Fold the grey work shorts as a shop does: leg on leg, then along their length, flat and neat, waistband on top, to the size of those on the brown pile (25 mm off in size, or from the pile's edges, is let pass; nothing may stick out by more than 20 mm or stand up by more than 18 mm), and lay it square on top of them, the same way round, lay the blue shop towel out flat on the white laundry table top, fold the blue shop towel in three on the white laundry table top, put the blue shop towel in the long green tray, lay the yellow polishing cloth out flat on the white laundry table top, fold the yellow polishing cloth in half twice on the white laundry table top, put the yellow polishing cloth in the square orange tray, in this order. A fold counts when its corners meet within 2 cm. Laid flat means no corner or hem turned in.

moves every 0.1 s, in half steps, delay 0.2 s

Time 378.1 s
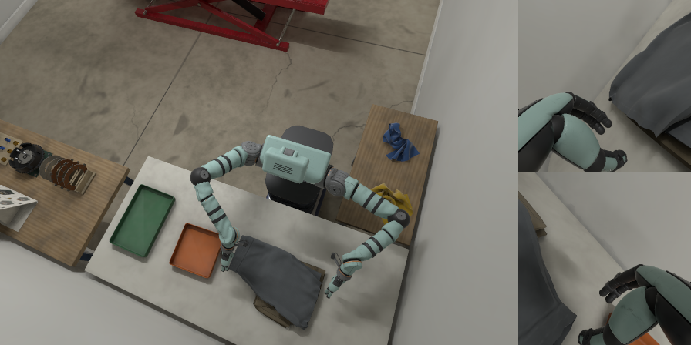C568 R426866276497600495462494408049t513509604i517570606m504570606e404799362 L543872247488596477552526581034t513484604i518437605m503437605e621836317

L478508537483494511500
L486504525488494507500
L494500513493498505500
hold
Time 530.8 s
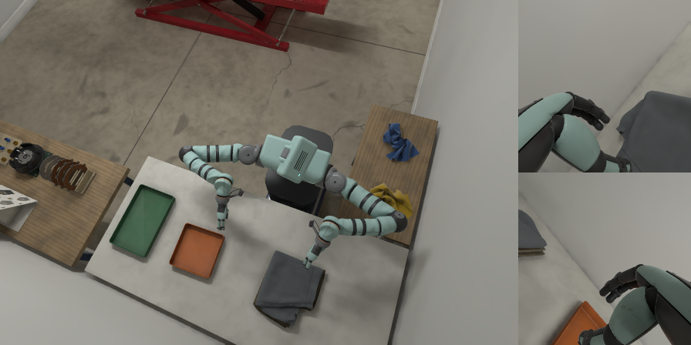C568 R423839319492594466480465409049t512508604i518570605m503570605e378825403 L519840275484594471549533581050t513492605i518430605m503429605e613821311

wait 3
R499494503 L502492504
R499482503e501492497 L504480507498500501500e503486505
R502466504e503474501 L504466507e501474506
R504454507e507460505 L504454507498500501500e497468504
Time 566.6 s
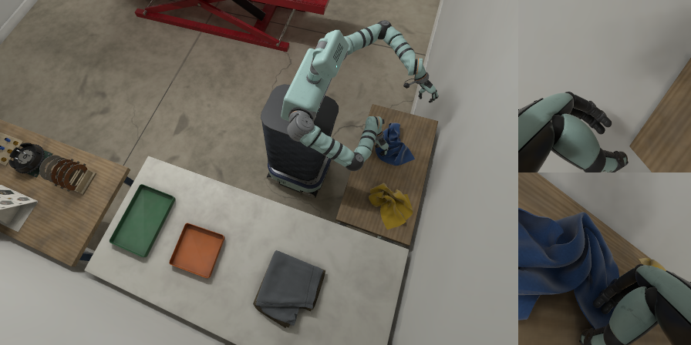C568 R632891425502600495557495418028t511510604i518549606m503551605e579831385 L684845475514599492418516555036t513485604i518437605m503436605e633809562

Ri500495499m500495500
Ri500495499m500495500
Rm500495500
Rm500495500
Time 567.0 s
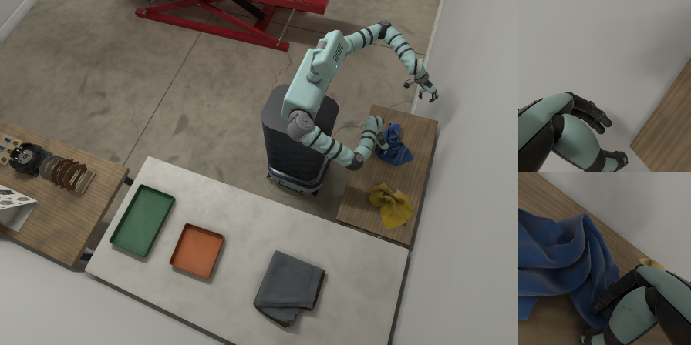C568 R632891425502600495557495418021t512510604i518542605m503545605e579831385 L684845475514599492418516555036t513485604i518437605m503436605e633809562

Rt502513499i499497499m500498499
Rt503527495i498489494m501494496
Rt504539488i498482489m501491494
R497502499t504534487i497483489m501490495
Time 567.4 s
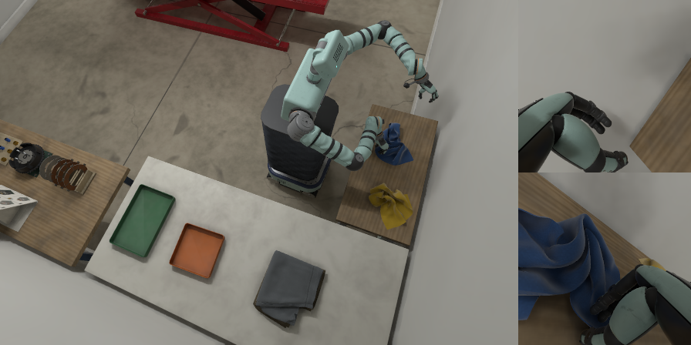C568 R632891425502600495557495418016t512511604i517538604m503539605e579831385 L684845475514599492418516555036t513485604i518437605m503436605e633809562

Rm501492496
Rt504529487
Rt504531486
Rt504532486
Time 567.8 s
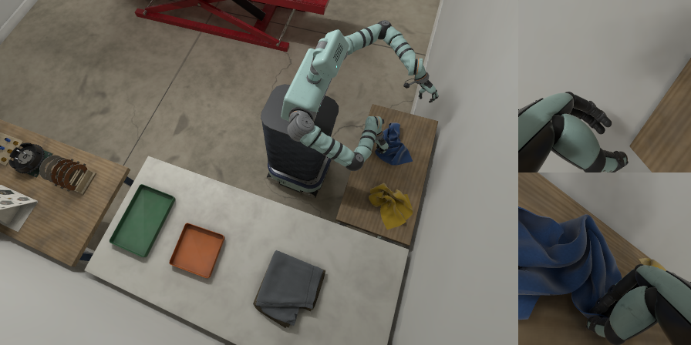C568 R632891425502600495557494418000t513525603i517534602m504533602e579831385 L684845475514599492418516555036t513485604i518437605m503436605e633809562

hold
Rt504532485m501494496
R496496495500498500500
R492484493500496500500
R488470492499492498500
R486462493499488498500
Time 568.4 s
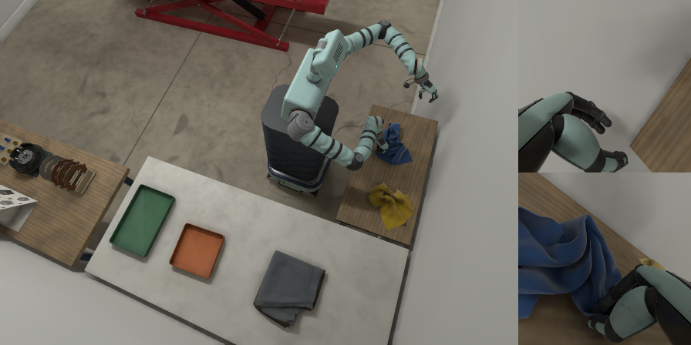C568 R631891425502600495557494418000t513526604i517535603m504533602e579831385 L684845475514599492418516555036t513485604i518437605m503436605e633809562

R485464491499484498500
R485474487499480498500
R486482484499476498500
R486484482497472499500
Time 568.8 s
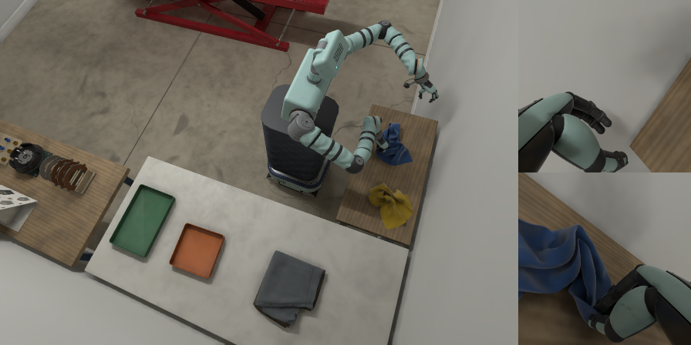C568 R629884423504600494564493424000t513526604i517535603m504534603e577827379 L684845475514599492418516555036t513485604i518437605m503436605e633809562

R486484482497472497500
R486486482498474496500
R485486481499474498500
R484488479499474498500
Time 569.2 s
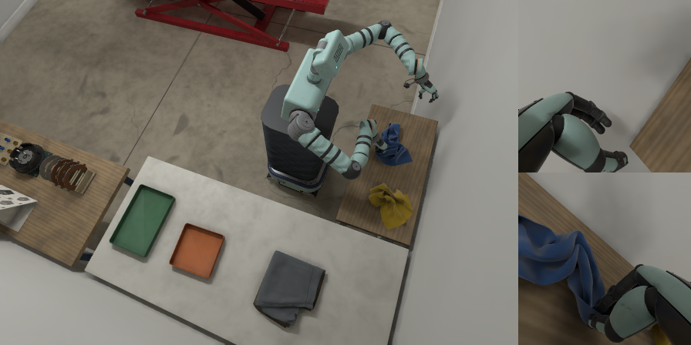C568 R626881419507600494578491439000t513526603i517535603m504534603e572825371 L684845475514599492418516555036t513485604i518437605m503436605e633809562

R484492479498472496500e468480464
R486494478498472496500
R485494476498474496500
R483494472499474498500
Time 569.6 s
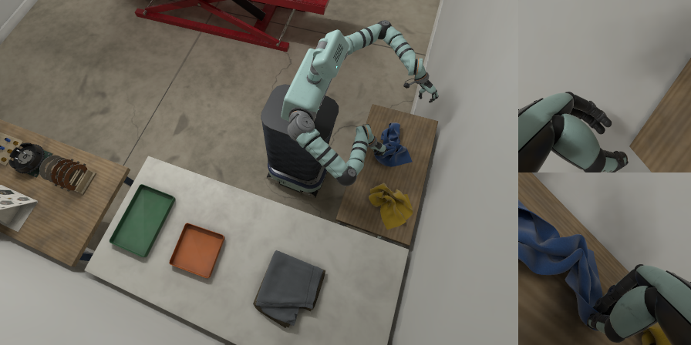C568 R623879415510599494589488456000t513527603i517535603m504534603e566821363 L684845475514599492418516555036t513485604i518437605m503436605e633809562

R486494473499476498500
R489496481499480498500
R494498487499488498500
hold
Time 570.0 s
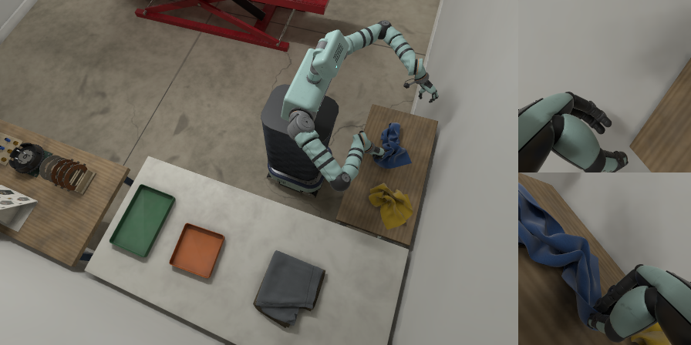C568 R621878409513599495596486475000t513527603i517535603m504534603e557817355 L684845475514599492418516555036t513485604i518437605m503436605e633809562

hold
hold
hold
R497498497500496500500 L493500484500502500500t500502500i500498500m500499500
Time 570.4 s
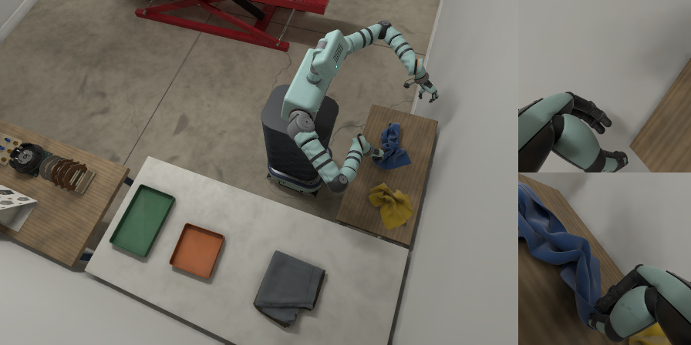C568 R620879407514599496597485480000t513527603i517535603m504534603e555816354 L684845475514599492418516555036t513485604i518437605m503436605e633809562

R496498495502492499500 L487504466501504502500t500505500i500495500m500495500
R496498491502490499500 L482510451502506504500t500505500
R496496486499488498500 L479514439503508503500
R495496489499486498500 L479516433503508501500
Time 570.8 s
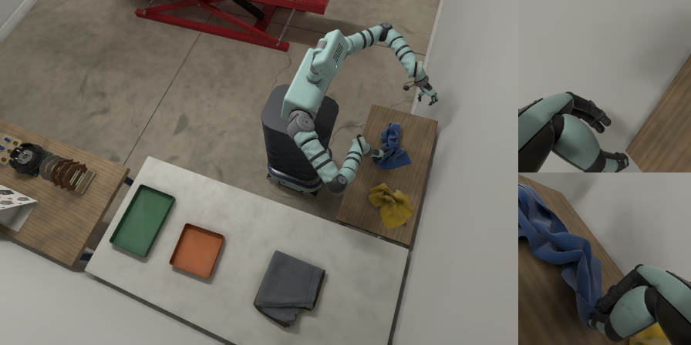C568 R620879407515599497598485484000t513527603i517535603m504534603e553816353 L683846470513599492419515557041t513487604i518433605m503433605e634810559

R495498489499486498500 L481520432501506502500
R495498489502488499500 L479524433501508502500
R495498489502488499500 L478528435502508504500
R496496491499486498500 L480528435501508502500
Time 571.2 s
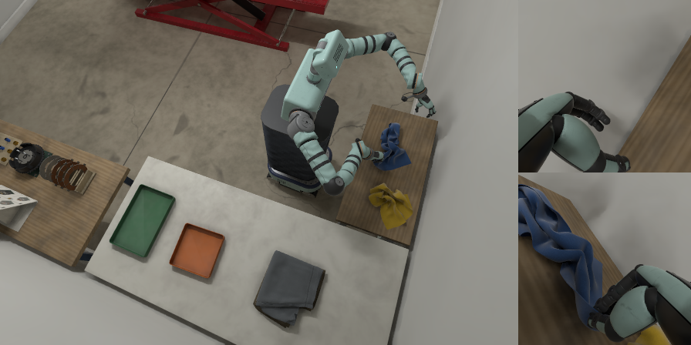C568 R620879404516599498598484494000t513527603i517535603m504534603e550814351 L678851455511599494422512562045t513490604i518432605m503431605e639815548

R495496489499486498500 L481526438503508501500
R495496489501486497500 L480528441503506501500
R496496491501486497500e493484494 L482526440501506502500
R496496491500488500500 L481526438502508504500
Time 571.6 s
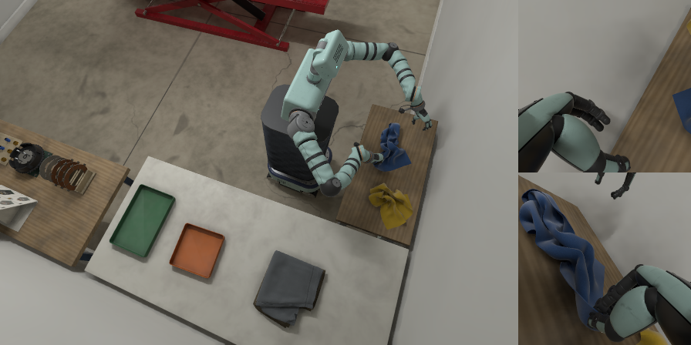C568 R619879401517598500598483504000t513527603i517535603m504534603e546811349 L674858441508600496426509567045t513490604i518432605m503431605e640820535

R496496491500488500500 L480526436502508504500e497510435
R497498493501486497500 L480526441503506503500
R497498493501486497500 L477532444503506503500
R498496490499486498500 L478532446503508503500
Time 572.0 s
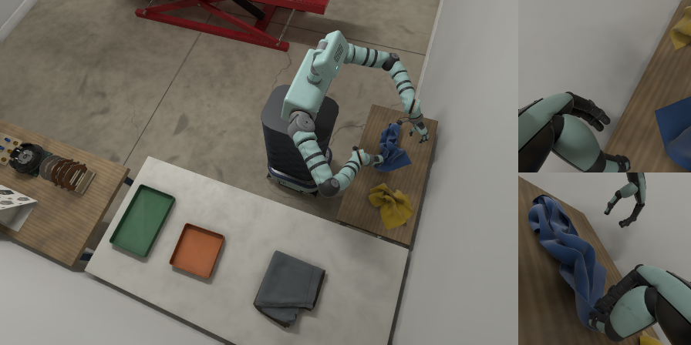C568 R619878399518598502597481514000t513527603i517534603m504534603e544808347 L670865427505600497430505571045t513490604i518432605m503431605e640823521

R499496492499486498500 L481530447503508501500
R499498492501486497500 L483532446501506502500
R500498491501486497500 L482534449503506503500
R500498496502490499500 L484528459503506503500
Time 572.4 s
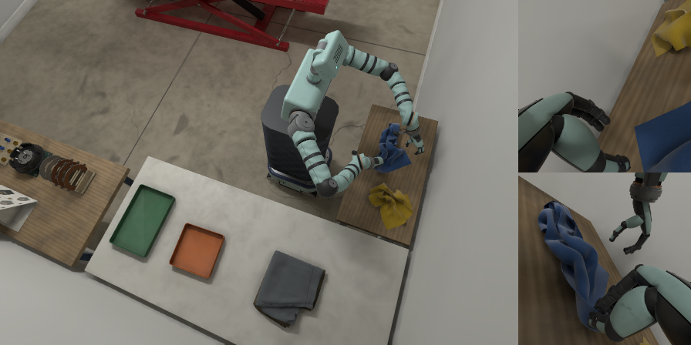C568 R619879396520598504595480525000t513527603i517534603m504534603e541806346 L665873414503600500433502575045t513490604i518432605m503431605e637826508

R500498500500494500500 L488518473
R498496501 L492506488
hold
hold
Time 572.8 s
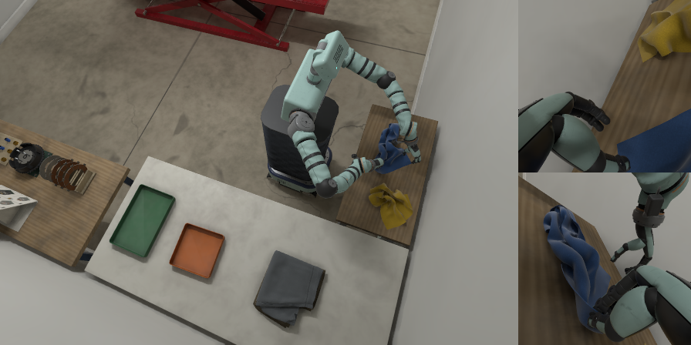C568 R619879395520598506593479531000t513527603i517535603m504534603e541804346 L662879406501600502436499577045t513490604i518432605m503431605e633828497

hold
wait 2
R500498504 L500498504
R501498506 L501498506
hold
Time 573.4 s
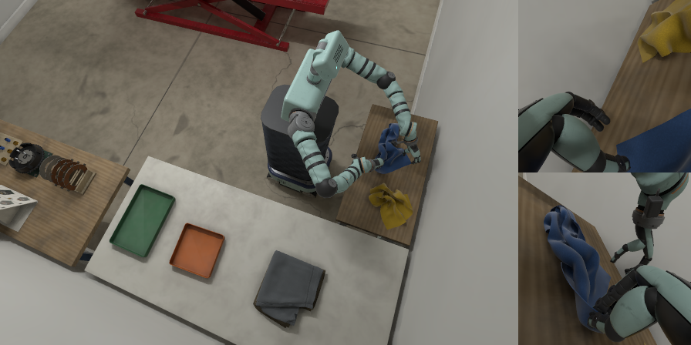C568 R619879395520598506593479531000t513527603i517535603m504534603e540804346 L662879406501600502436499577045t513490604i518432605m503431605e633828497

hold
hold
L498506505500502500500t500501500i500499500m500499500
L499516507501506502500
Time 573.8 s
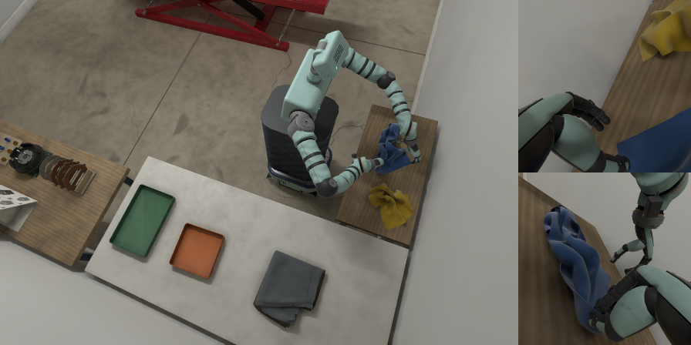C568 R619879395520598506593479531000t513527603i517535603m504534603e541804346 L663879406501600502436499577045t513490604i518432605m503431605e633828497

R499496503 L499526507501508502500t500501500
L499532507500508500500
L499530507500508500500
L498524505501508502500
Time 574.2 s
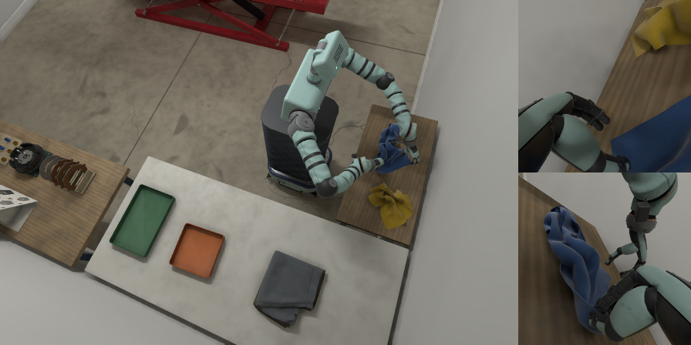C568 R619879395520598506593479531000t513527603i517535603m504534603e541804346 L663884407500600503439498579047t513490604i518431605m503430605e632830497

L498520505
L497516503
L498514501
L498510501
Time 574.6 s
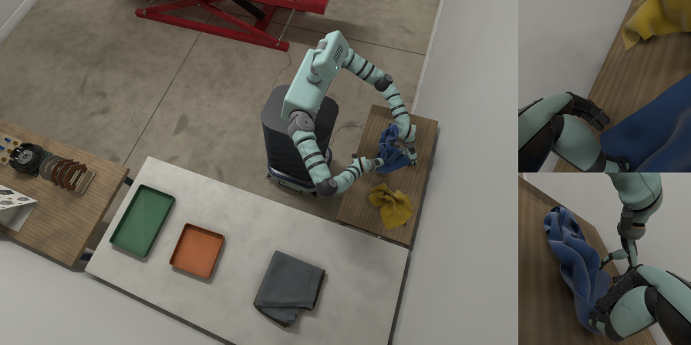C568 R619879395520598506593479531000t513527603i517535603m504534603e541804346 L663890408499600503443497582047t513491604i518431605m503430605e631833497

L499504503
L500502504
hold
L499502503
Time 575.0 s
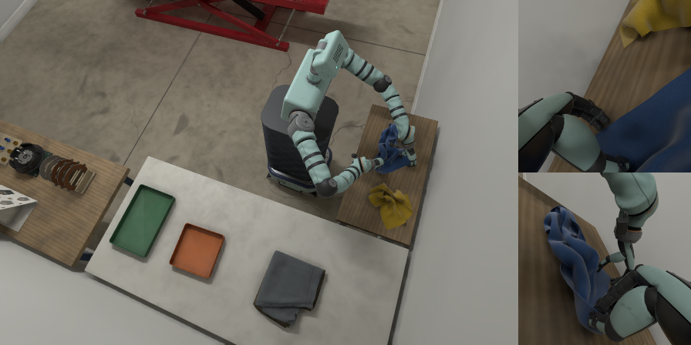C568 R619879395520598506593479531000t513527603i517535603m504534603e541804346 L663892408500600503443497582047t513491604i518431605m503431605e630834496

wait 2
Lt500495500i500505500m500504500
hold
Lt500495500i500505500m500505500
L498502505t500495500i500505500m500505500
Lm500504500
